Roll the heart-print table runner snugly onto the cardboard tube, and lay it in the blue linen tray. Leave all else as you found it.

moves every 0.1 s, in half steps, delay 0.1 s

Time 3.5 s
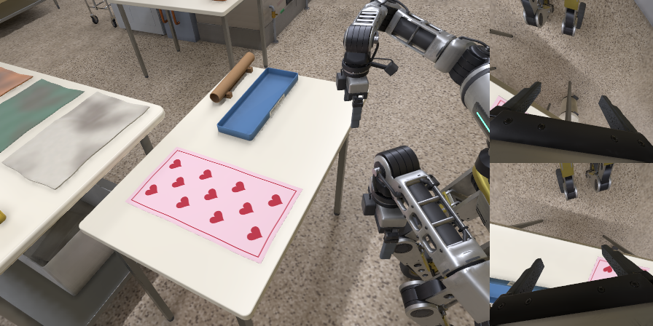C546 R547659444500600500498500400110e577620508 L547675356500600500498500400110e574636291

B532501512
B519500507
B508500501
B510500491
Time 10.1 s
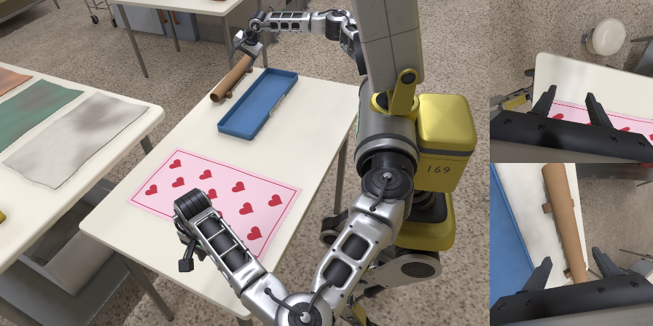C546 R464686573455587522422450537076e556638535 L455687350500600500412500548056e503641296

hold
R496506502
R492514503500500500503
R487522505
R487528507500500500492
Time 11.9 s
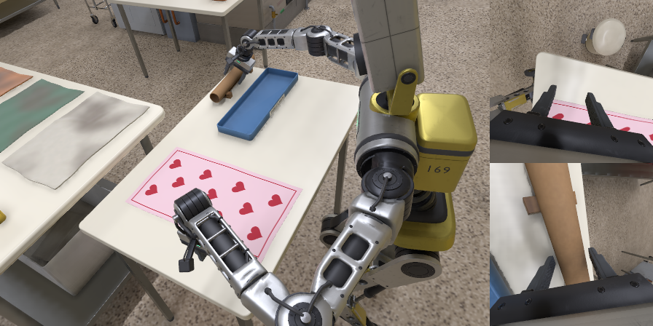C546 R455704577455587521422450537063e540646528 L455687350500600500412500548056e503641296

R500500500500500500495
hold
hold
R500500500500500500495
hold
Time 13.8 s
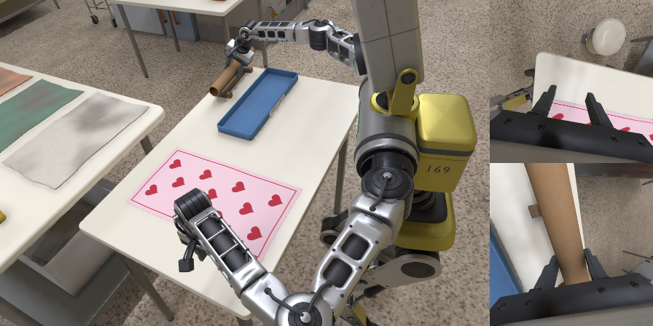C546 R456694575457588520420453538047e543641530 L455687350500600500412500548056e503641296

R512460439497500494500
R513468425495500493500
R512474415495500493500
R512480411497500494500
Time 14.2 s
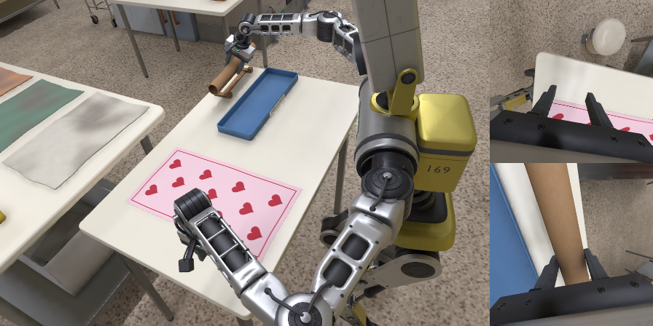C546 R458685562461590519419457540047e549637532 L455687350500600500412500548056e503641296

R512484411497500494500
R510490411495502493500e502484500
R509494408495502493500
R509496406497500492500
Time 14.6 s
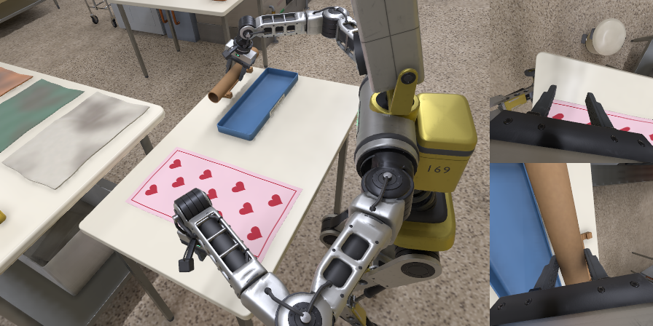C546 R461682543465592517418461542047e552634533 L455687350500600500412500548056e503641296

R509496406497500492500
R507496408497500494500
R507498408497500494500
R507500408495500493500
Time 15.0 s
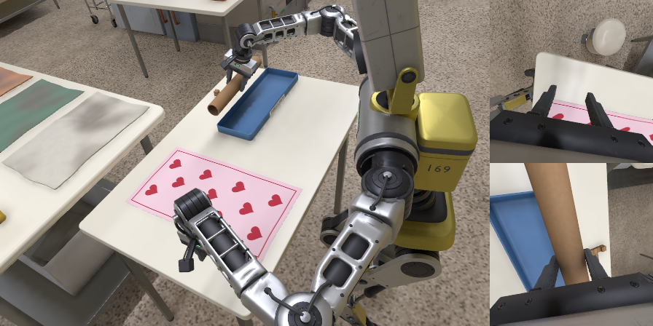C546 R463681522470594515416467543047e549632532 L455687350500600500412500548056e503641296

R505500406495500493500
R505502406497502494500e462486480
R507502408497502494500
R507500408497500494500
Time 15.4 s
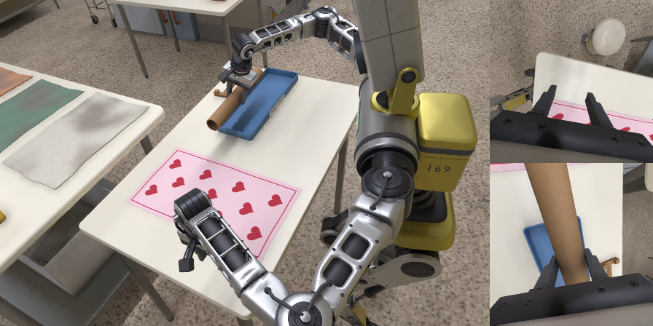C546 R464681502475596513415472544047e542630529 L455687350500600500412500548056e503641296

R505502408495500491500
R505504408497500492500
R505506406497500494500
R505506408496500496500
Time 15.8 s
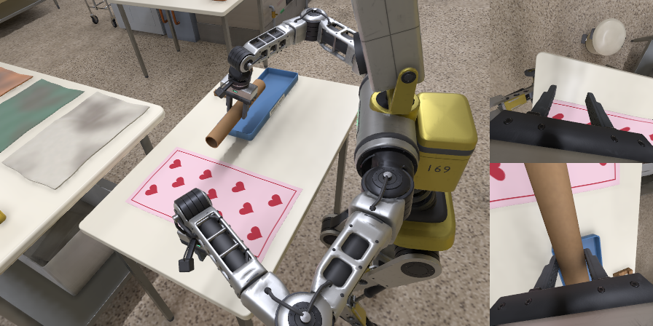C546 R466682482481598510414478546047e532629522 L455687350500600500412500548056e503641296

R503508410495500493500e452492455
R503508408495502493500
R501508408497502494500
R503512410497500494500
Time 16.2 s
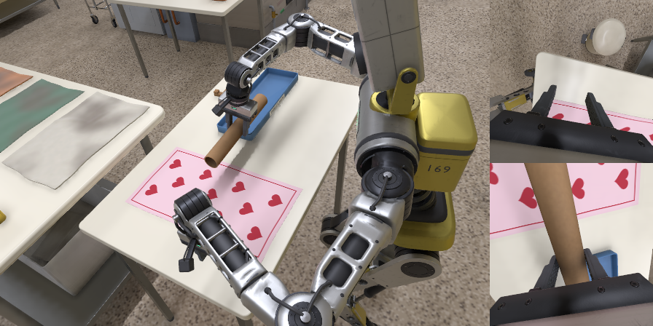C546 R466683461485599507413484547047e521628512 L455687350500600500412500548056e503641296

R503514410497500494500
R504514410497500494500
R504514410497500494500
R503518410496500496500
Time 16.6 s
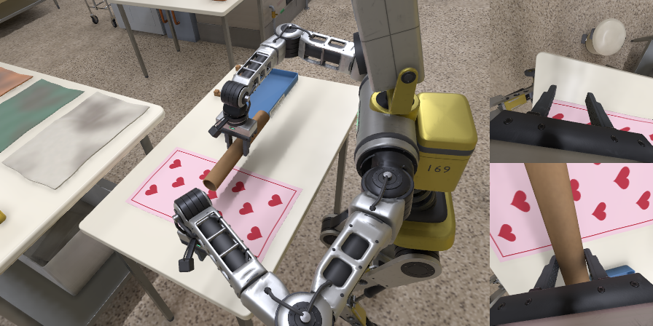C546 R467686441491599505413489548047e511629499 L455687350500600500412500548056e503641296

R502522412496502496500
R504524418497502494500
R503526424497500494500
R500528434496500496500
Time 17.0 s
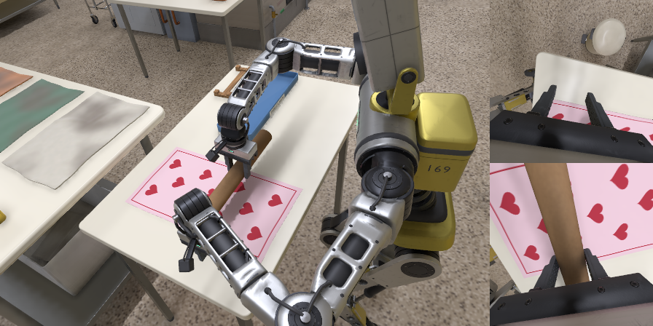C546 R468691422495600503413494549047e504632484 L455687350500600500412500548056e503641296

R499530446496500498500
R500532458496500498500
R501530466498500498500
R502528476498500498500
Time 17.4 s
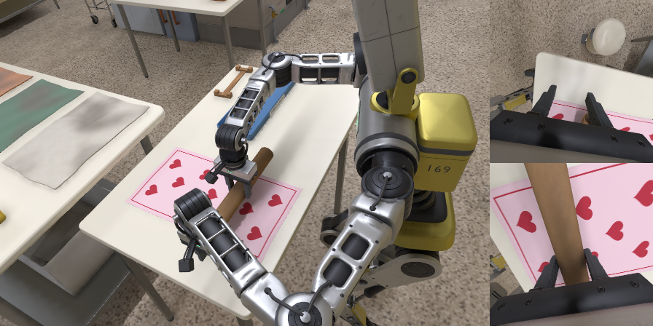C546 R468698409498600501413498549047e502637473 L455687350500600500412500548056e503641296

R501524486498500498500
R501516494
hold
hold
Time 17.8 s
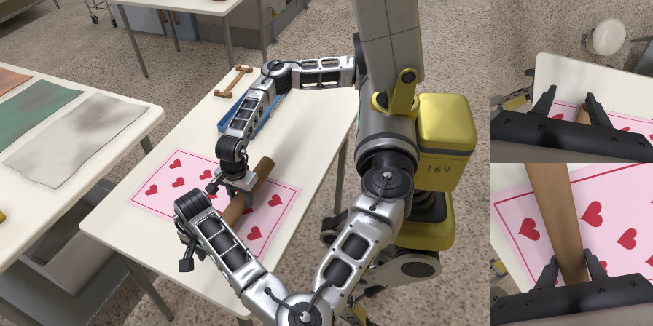C546 R468703406500600500413500549047e501640470 L455687350500600500412500548056e503641296

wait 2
R498502500
R498506500
R500510498500502500500
R500512498
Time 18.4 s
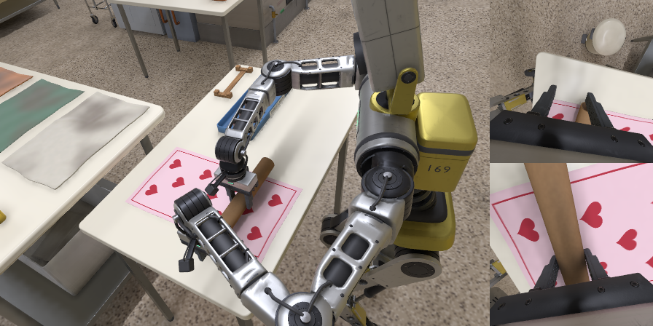C546 R468704406500600500413500549047e501641469 L455687350500600500412500548056e503641296

R500514498
R500514498
R500512500
R500508500
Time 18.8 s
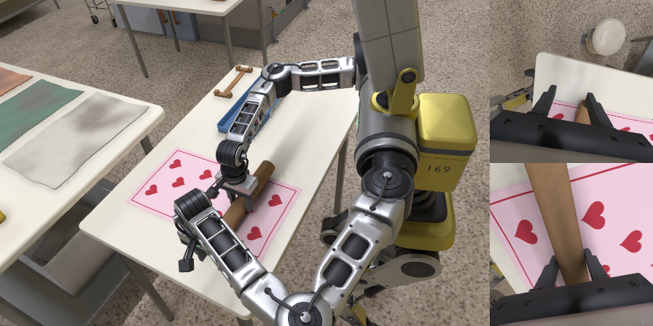C546 R468707405500600500413500550047e501642469 L455687350500600500412500548056e503641296

R498504500
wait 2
R500502502
R500500502
R500500500
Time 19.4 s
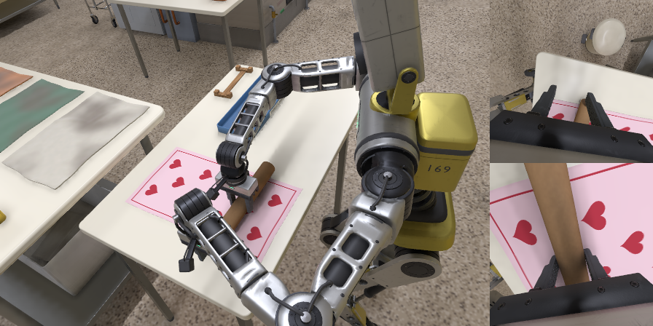C546 R468707405500600500413500550047e501643469 L455687350500600500412500548056e503641296

R500500500500500500515
R500500500500500500507
hold
R500500500
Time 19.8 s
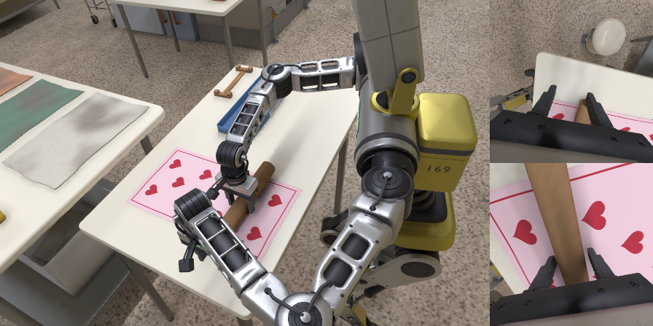C546 R468707405500600500413500550054e501643469 L455687350500600500412500548056e503641296

R500500500500500500506
hold
hold
hold
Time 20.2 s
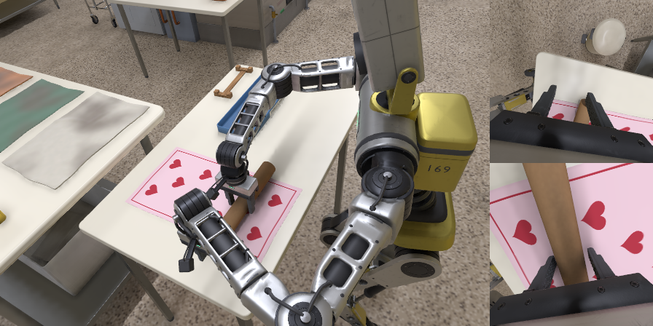C546 R468707405500600500413500550060e501643469 L455687350500600500412500548056e503641296

hold
hold
R500492500 L506502503500500500503
R500482500 L514502505500500500495
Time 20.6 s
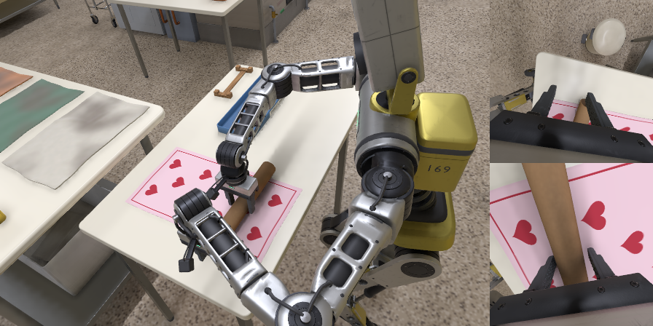C546 R468707405500600500413500550060e501643469 L455687350500600500412500548056e503641296

R502474500 L519502510
R504470500 L523504512500500500497
R506464501 L527506517
R510458501 L528508521500500500497
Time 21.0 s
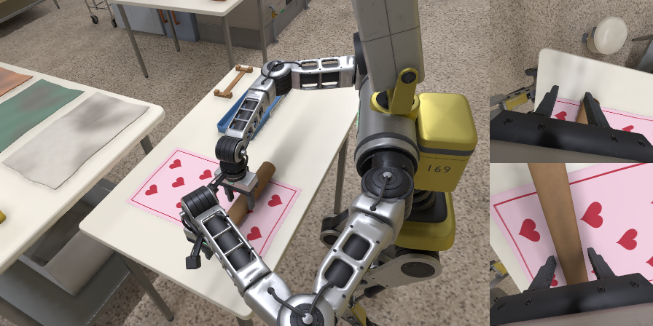C546 R468702405500600500413500550060e501640469 L459688352500600500412500548048e503641295

R520458504 L530510525
R530462505500500500496 L532510527
R540474506 L529512529
R548484505500500498495 L529514531502502500495
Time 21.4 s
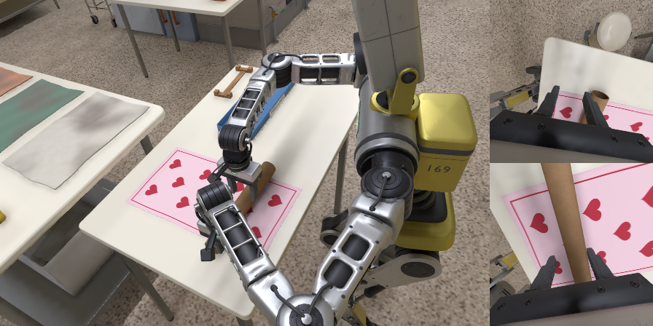C546 R473693406500600500413500550056e502635472 L466690357500600499412500548045e503642296

R552496507 L527516531
R549504509500500500495 L527518529500500500497
R550510507 L525518531
R550514507500500498495 L523520530500500500497
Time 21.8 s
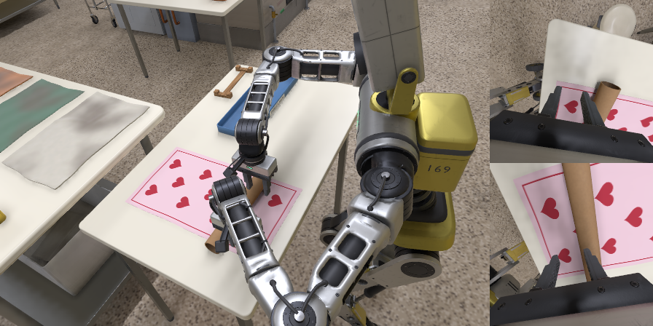C546 R483692408500600500413500550046e502634477 L472693363499600500413500549037e501643297

R547518509 L521524528
R545522508500500500495 L521526528
R543528508 L519528528
R539534508e502508504 L518530526
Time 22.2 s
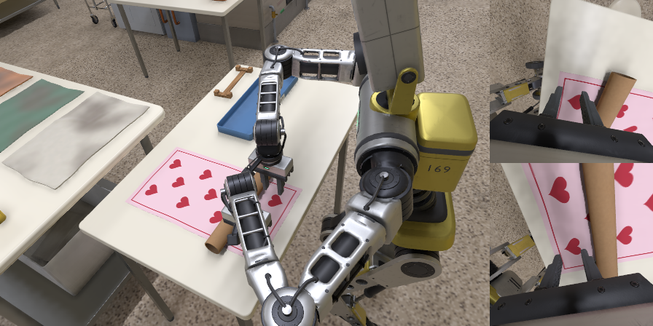C546 R494695409500600500413500550036e503635481 L477698370499600500413499549034e498646301

R529536507 L514530521
R521536508 L512530517500502500500
R514536505 L509530513
R506534503500500498503 L505528509
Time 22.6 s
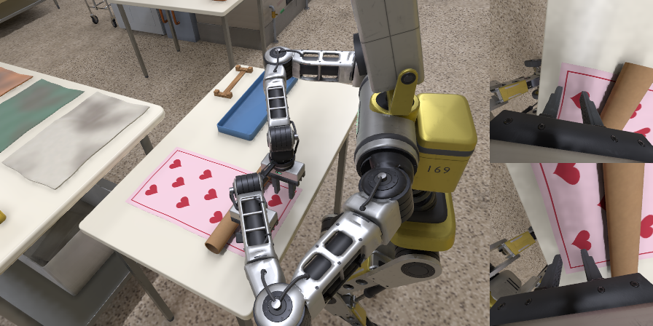C546 R501703411500600500413500550036e504638483 L480705375499600500413500549034e495650304

R502526502 L503522506
R500520502500500500495 L502516504e498498502
R500512502
R500504500
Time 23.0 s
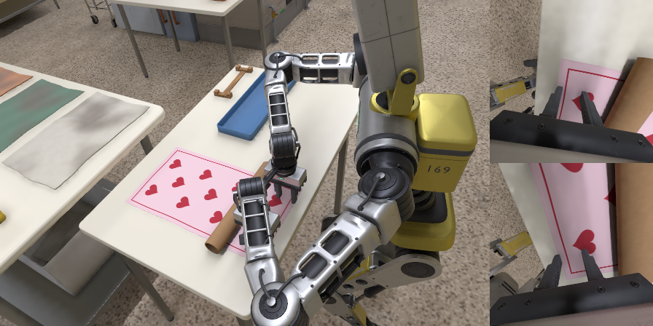C546 R501709412500600500413501550034e504641483 L481710376500600500413500550034e494651305

hold
hold
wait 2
R498504500 L500504500
R498506502 L500506498
